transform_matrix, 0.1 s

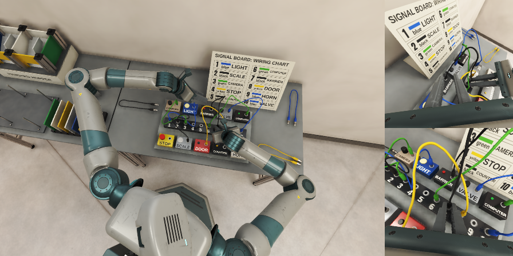R 572 29 70, 41 41 -81, 70 -71 0, 12. L 625 159 205, 42 -50 -76, -48 -83 27, 28. Base. Camera 150 -53 1157, 30 17 -94, 49 -87 0
right matrix: 0.579 0.704 0.411 0.572 0.572 -0.710 0.411 0.029 0.581 -0.003 -0.814 0.070; gripper: 0.012
left matrix: 0.765 -0.485 0.425 0.625 -0.252 -0.832 -0.495 0.159 0.593 0.272 -0.758 0.205; gripper: 0.028
base: 0.000 0.000 0.000

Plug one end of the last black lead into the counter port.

right matrix: 0.577 0.705 0.413 0.571 0.570 -0.710 0.414 0.029 0.584 -0.003 -0.812 0.071; gripper: 0.000
left matrix: 0.773 -0.471 0.424 0.624 -0.236 -0.835 -0.498 0.163 0.588 0.285 -0.757 0.205
